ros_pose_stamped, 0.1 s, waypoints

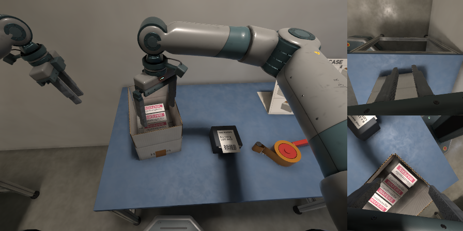R 499 56 1038, -9 2 -100, -74 67 8, 128. L 583 382 1035, 4 -21 -98, 98 22 -1, 36. Base. Head 0 50. Camera 133 3 1461, 64 0 -77, 0 -100 0
right_pose: {position: {x: 0.4988, y: 0.0564, z: 1.0378}, orientation: {x: 0.408, y: -0.912, z: -0.028, w: 0.038}}
right_gripper: {position: 0.1280}
left_pose: {position: {x: 0.5826, y: 0.3820, z: 1.0351}, orientation: {x: 0.621, y: 0.776, z: -0.069, w: 0.079}}
left_gripper: {position: 0.0360}
base: {forward: 0.0000, left: 0.0000, turn_left: 0.000}
head: {pan: -0.001, tilt: 0.874}

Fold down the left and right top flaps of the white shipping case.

right_pose: {position: {x: 0.5007, y: 0.0504, z: 1.0398}, orientation: {x: 0.495, y: -0.868, z: -0.042, w: 0.018}}
left_pose: {position: {x: 0.6326, y: 0.3620, z: 1.0251}, orientation: {x: 0.620, y: 0.778, z: -0.064, w: 0.082}}
left_gripper: {position: 0.0180}
base: {forward: 0.0001, left: -0.0007, turn_left: 0.000}
head: {pan: -0.004, tilt: 0.874}
